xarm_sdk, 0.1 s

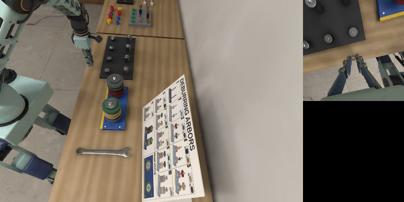R 171 404 64, 0 1 -100, 25 -97 -1, 18. Base. Camera 600 -221 758, -6 56 -83, 97 23 9
arm.set_servo_cartesian([170.6, 403.6, 63.6, -179.5, -0.2, 14.7])
arm.set_gripper_position(111)
base.move(0.0, 0.0, 0.0)

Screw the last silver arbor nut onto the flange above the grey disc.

arm.set_servo_cartesian([180.0, 398.3, 84.3, -179.5, -0.3, 34.7])
arm.set_gripper_position(50)
